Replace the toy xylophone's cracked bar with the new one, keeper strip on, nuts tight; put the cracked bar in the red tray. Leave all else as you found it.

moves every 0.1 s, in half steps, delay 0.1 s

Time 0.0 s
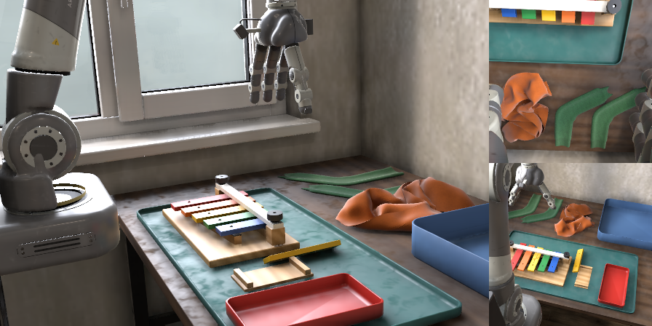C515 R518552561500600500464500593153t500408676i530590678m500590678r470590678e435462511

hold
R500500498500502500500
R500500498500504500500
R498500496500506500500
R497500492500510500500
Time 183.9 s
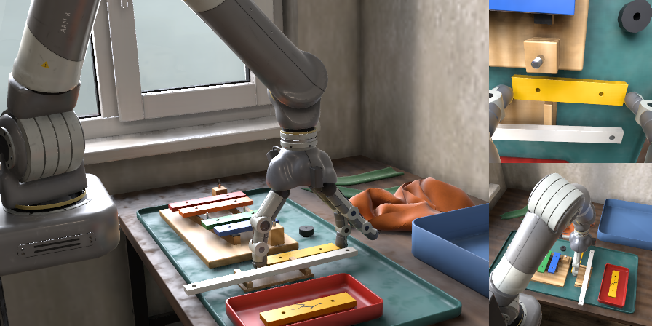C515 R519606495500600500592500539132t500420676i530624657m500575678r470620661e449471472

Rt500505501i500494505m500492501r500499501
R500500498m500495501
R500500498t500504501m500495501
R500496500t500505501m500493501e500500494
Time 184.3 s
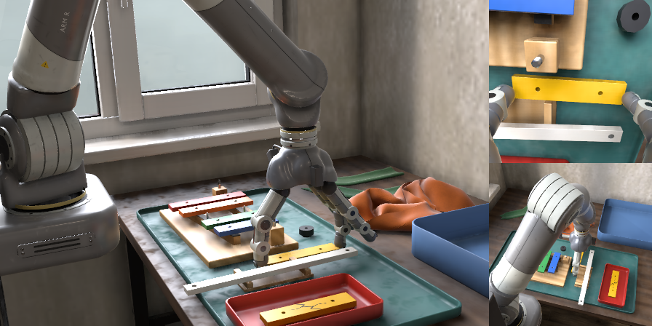C515 R519605495500600500592500539129t500421677i530616665m500574679r470617664e449470472

R498492500t500505500i500502499r500499501
R498484500t500505500i500500499r500497502
R500474500t500502500i500499501m500499500r500496503
R502462498t500496499i500509492m500508499r500507494
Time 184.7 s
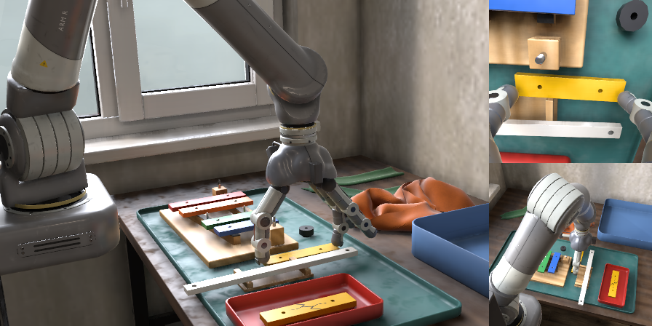C515 R519602495500600500592500539118t500426677i530615665m500567679r470616665e447469473

R502452498i500510492r500510492
R502448500i500505496m500507499
R500446502i500505496
R500450500i500503497
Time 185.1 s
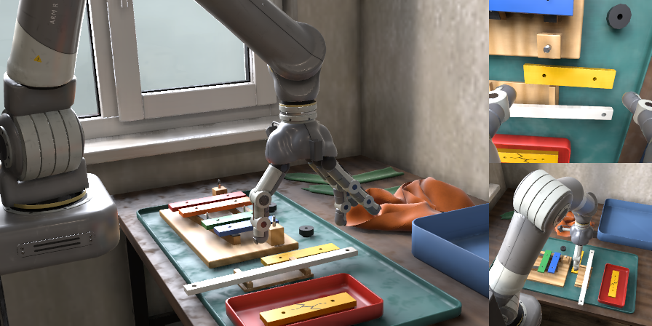C515 R519593495501600500592499539129t500423676i530622660m500575679r470623658e441466476

R500462500
R500478498500500502500
R500490500i500504497
hold
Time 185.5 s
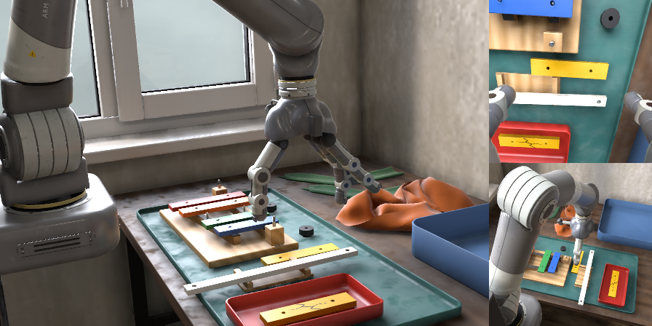C515 R519585495500600500592500539130t500422676i530622660m500576678r470623658e437464480

Ri500502498
hold
R500508500t500498500m500502500
R500518502
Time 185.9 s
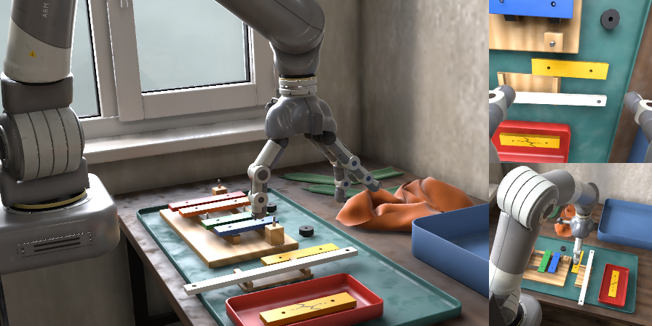C515 R519585495500600500592500539131t500422676i530625657m500576678r470623658e437464480

R498532502500502500500t500494500m500506500
R496544502e524514478
R496550506500502500500t500493500m500507500
R498550506
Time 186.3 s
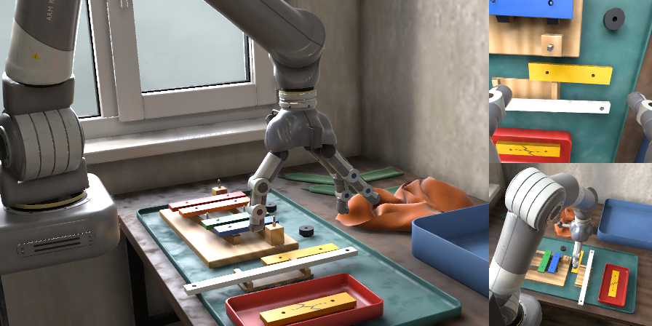C515 R519593496499600500592501538142t500416676i530624657m500582678r470623658e442467476

R500544504
R500538502
R500530500m500499500
R498524500
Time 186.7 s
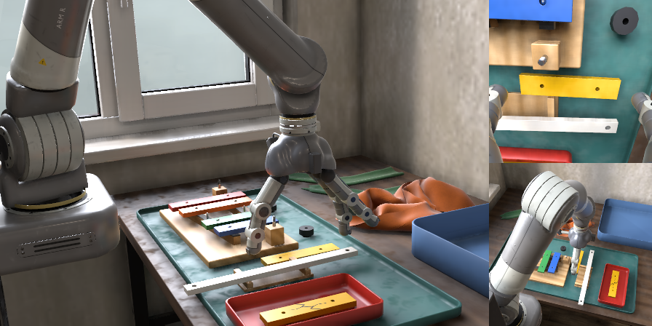C515 R519602496499600500593501538150t500413676i530624657m500586678r470623658e448470473

R498518500
R498514500
R498508500
R498506500
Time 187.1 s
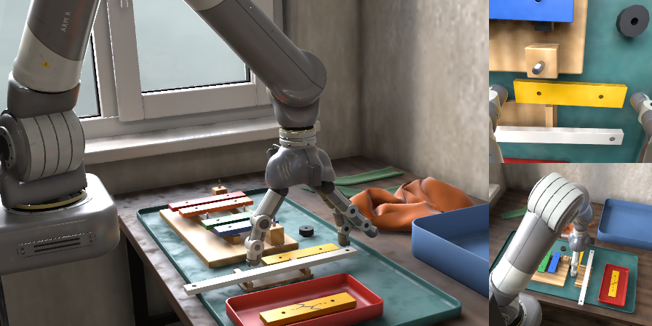C515 R518606496499600500593501538149t500412676i530624657m500585678r470623658e450471472

R500504500
hold
Rt500501500
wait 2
Rm500501500
R502502500500502500500t500504500m500496500
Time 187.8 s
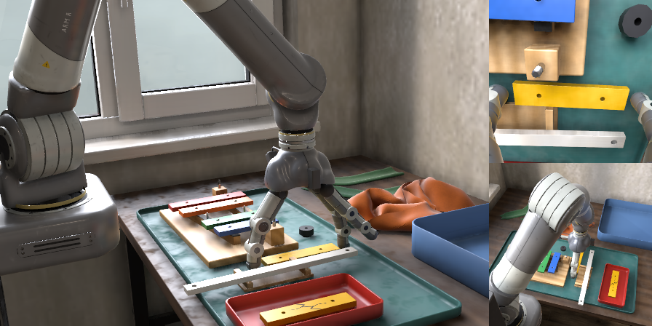C515 R518607496500600500593500538148t500413676i530624657m500585678r470623658e450471472

Rt500505500
Rt500505500m500495500
Rt500504500m500495500
Rt500504500m500494500
Rm500494500
Rt500503500m500494500
Rt500503500m500493500
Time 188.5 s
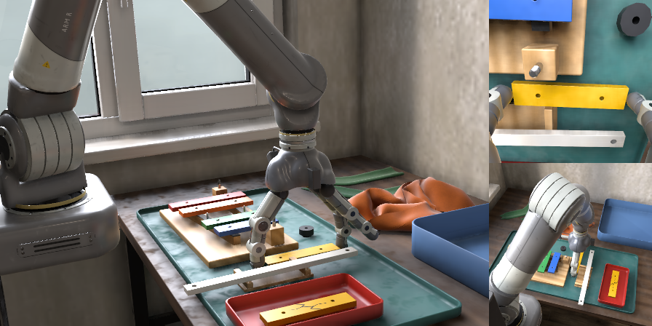C515 R519607496500600500593500537136t500419675i530624657m500578677r470623658e450471472

R498498500t500502501m500494502r500501499
R498494500t500507502i500495504m500487503r500498501
R500492502t500512503i500493506m500480503r500494505
R502490500t500513503i500493506r500492507
